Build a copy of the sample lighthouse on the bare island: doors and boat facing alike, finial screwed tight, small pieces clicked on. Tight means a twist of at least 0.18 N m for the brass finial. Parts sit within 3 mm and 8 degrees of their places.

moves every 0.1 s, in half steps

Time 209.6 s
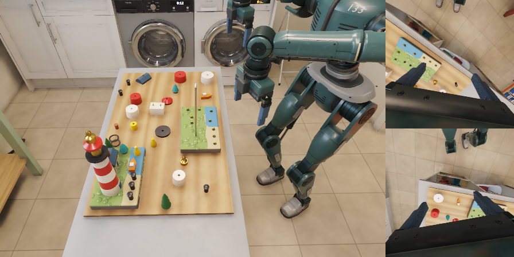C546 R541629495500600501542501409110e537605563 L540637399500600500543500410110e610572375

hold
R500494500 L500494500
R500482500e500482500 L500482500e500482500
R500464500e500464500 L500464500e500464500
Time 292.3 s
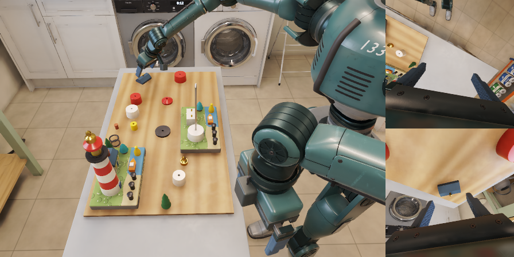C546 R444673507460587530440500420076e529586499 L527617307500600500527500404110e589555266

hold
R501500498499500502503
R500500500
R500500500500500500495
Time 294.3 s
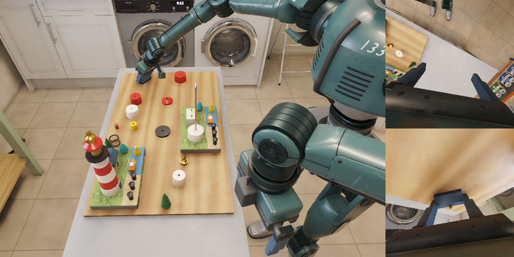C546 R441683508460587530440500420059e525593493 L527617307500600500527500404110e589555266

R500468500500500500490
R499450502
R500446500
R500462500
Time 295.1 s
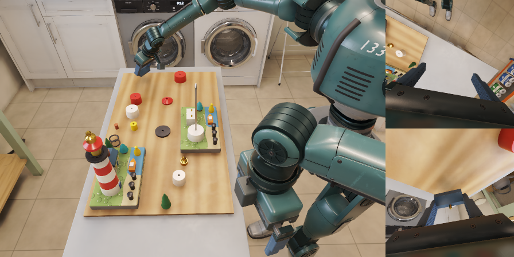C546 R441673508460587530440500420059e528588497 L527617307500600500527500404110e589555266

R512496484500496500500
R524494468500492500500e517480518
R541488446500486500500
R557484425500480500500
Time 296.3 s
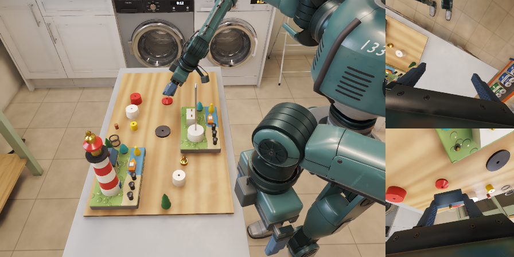C546 R478663459450586511478500402059e541582509 L527617307500600500527500404110e589555266

R572482402501474498500
R574482403500474500500
R570486408500478500500e464496475
R562494419500480500500
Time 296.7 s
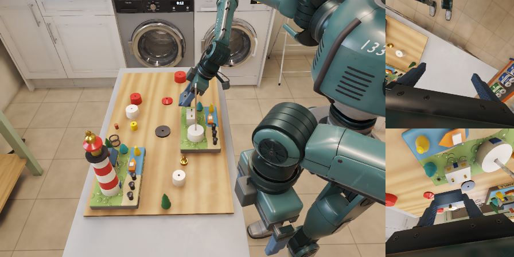C546 R492660439450586502495500400059e536582505 L527617307500600500527500404110e589554266

R541508443500486500500
R524522468498492499500
R510518487
hold
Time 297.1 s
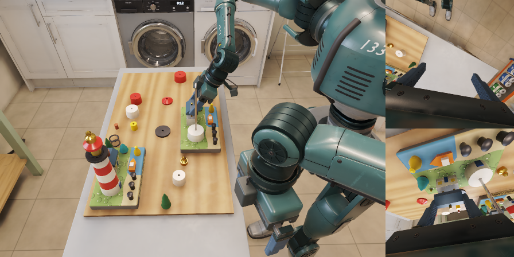C546 R497663433450587499501499400059e531583501 L527617307500600500527500404110e589554266

hold
R499512502500498500500
R500524500
R500528500
R500524500
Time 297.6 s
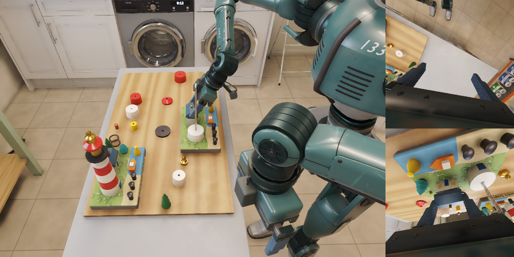C546 R497666433450587499501500400059e530585500 L527617307500600500527500404110e589554266

R500514500
hold
hold
R500504500501500498514
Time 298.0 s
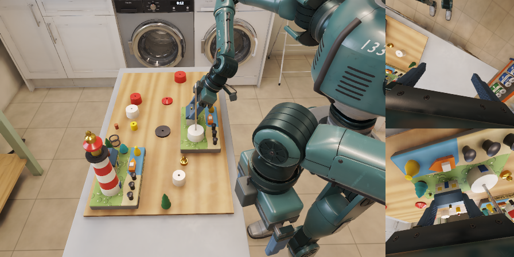C546 R497668433450586499502499400059e530586500 L527617307500600500527500404110e589554266

R500504500500500500509
hold
R502500501500500500500
R502494501
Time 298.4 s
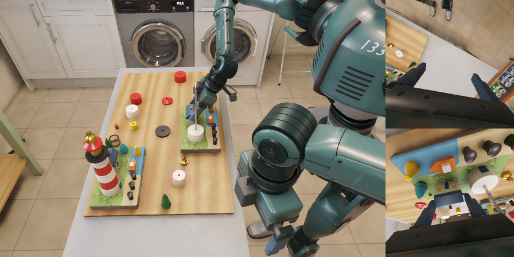C546 R497668433450587499502500400068e530586500 L527617307500600500527500404110e589554266

R503476500
R496458499e507480508
R456466499501500496500e494472495
R408488498500502493500
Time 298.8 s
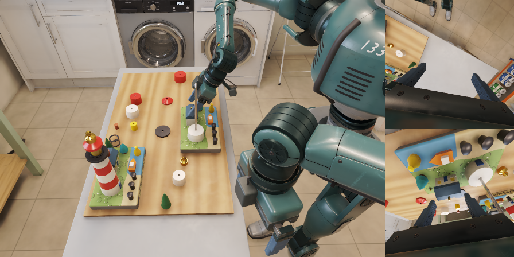C546 R494662433451587499502500400068e530582500 L527617307500600500527500404110e589555266

R376506494500504493500
R366516494500502493500
R364520494500502493500e452498441
R364520494499502492471e451498433
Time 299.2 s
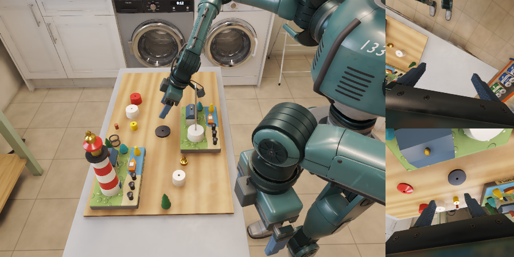C546 R467665432456590500500500400068e522581491 L527617307500600500527500404110e589554266

R364520494500502493500e452508424
R366520494499502494465e452520414
R379522494499502494500e463534417
R394522495499502494500e470544414
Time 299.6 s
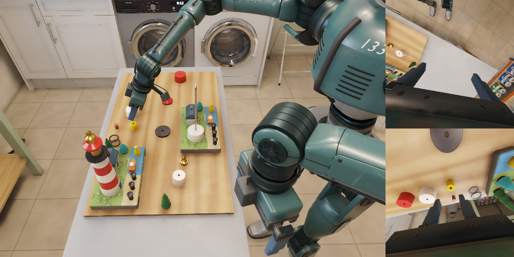C546 R440669431460592501498500400039e512585474 L527617307500600500527500404110e589554266

R420528497501500496490e478548420
R445532496e488538433
R473532499500500500500e494534458
R490518500e499518482
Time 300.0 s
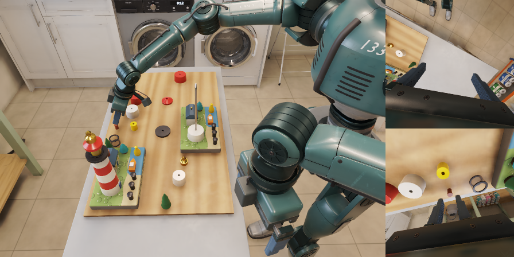C546 R427675431463593501497500400029e509593460 L527617307500600500527500404110e589554266

hold
hold
hold
R497514500
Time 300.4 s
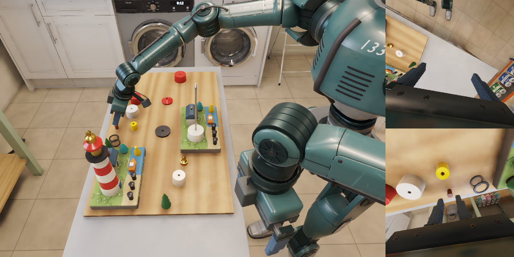C546 R427676431462593501497500400029e509594459 L527617307500600500527500404110e589554266

R494526498
R492532497
R494526498
R497516500
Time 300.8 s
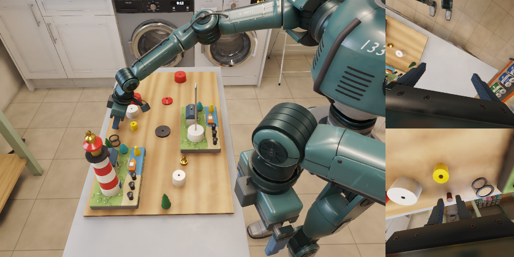C546 R426681431462593501497500400029e509599455 L527617307500600500527500404110e589554266

hold
hold
R500500500500500500471
hold
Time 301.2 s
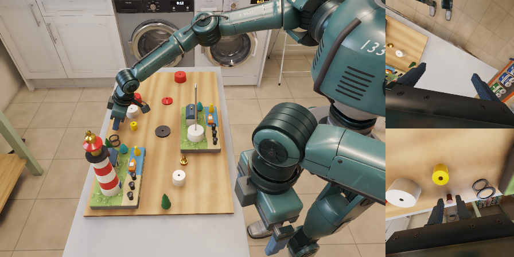C546 R425682431462593501497500400027e510599454 L527617307500600500527500404110e589554266

hold
hold
hold
hold
R500496500
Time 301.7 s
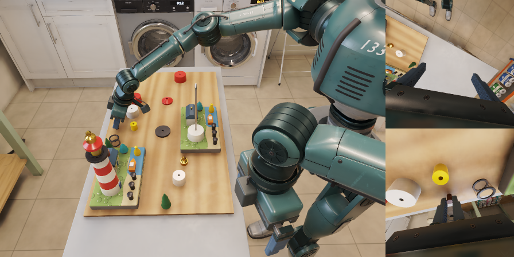C546 R425682431462593501497500400013e510599454 L527617307500600500527500404110e589554266

R500484500
R500468503
R502452501
R500448500
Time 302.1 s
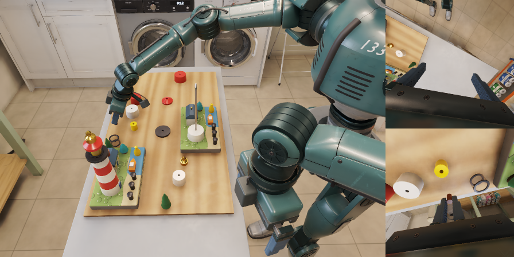C546 R425675431462593501497500400013e509595458 L527617307500600500527500404110e589554266

R500462500
hold
hold
hold
hold
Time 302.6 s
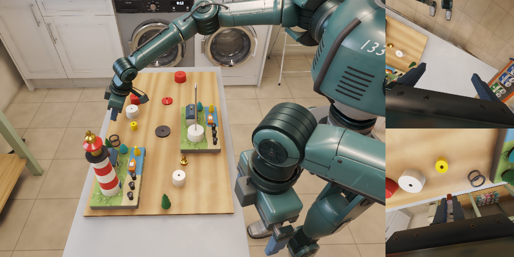C546 R425671431462593501497500400013e509592460 L527617307500600500527500404110e589554266

R520494507
R542488517e511466558
R573478530e520448586
R597474534
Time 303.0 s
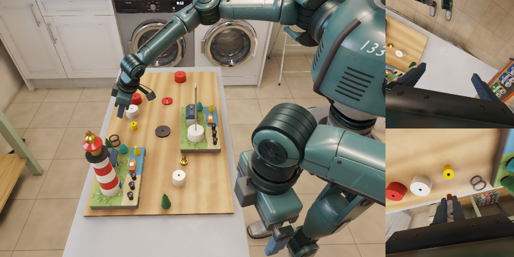C546 R434669434462592501498500400013e511586470 L527617307500600500527500404110e589554266

R615468534
R624468532
R629464522
R630466511e557480574
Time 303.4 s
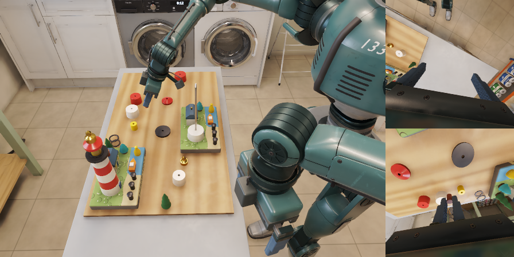C546 R459662439462592500498499400013e523579491 L527617307500600500527500404110e589554265

R629464495e549484555
R626464483e540492540
R622468475e528496526
R611474473e516496515
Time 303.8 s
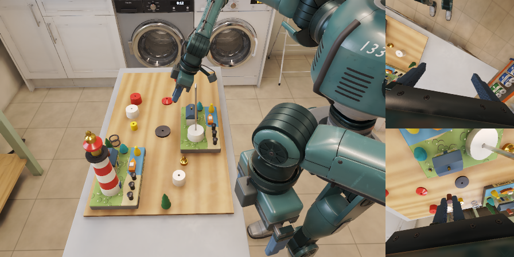C546 R485654436462593500498499400013e531577501 L527617307500600500527500404110e589555266

R581496479e503500502
R547516488
R520518493
R507508498
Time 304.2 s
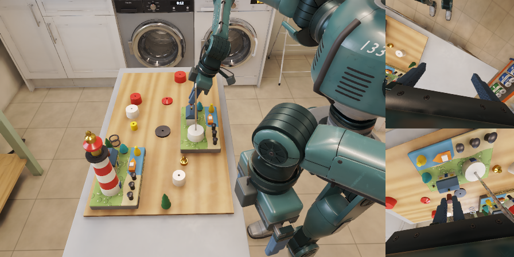C546 R497655433463593500498499400013e532577501 L527617307500600500527500404110e589555266

R502502501502500501500
hold
hold
R498510499
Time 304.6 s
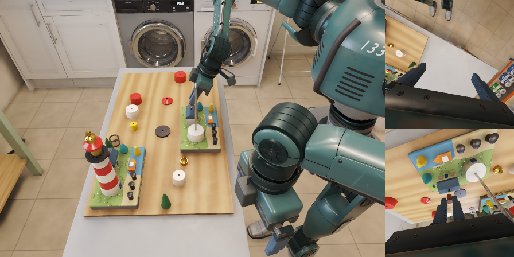C546 R497655433462593501498500400013e531578501 L527617307500600500527500404110e589555266

R498518496
R500522497
R498518499
R499516502
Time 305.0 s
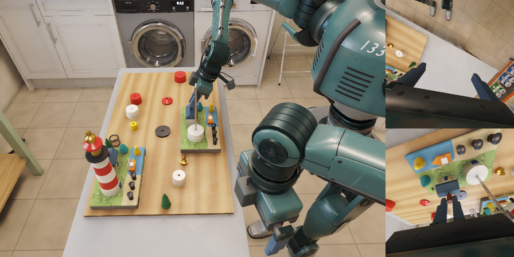C546 R497659433462593501497500400013e530579500 L527617307500600500527500404110e589555266

R500514500
R500510500
hold
hold
R500500500
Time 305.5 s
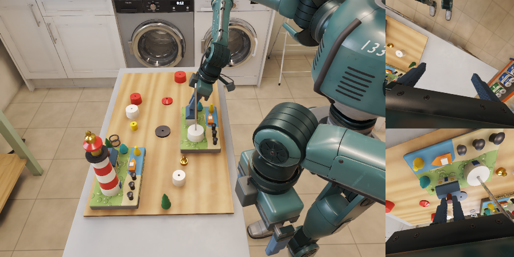C546 R497660433462592501498500400013e530580500 L527617307500600500527500404110e589555266

R500494500
R500492500
hold
hold
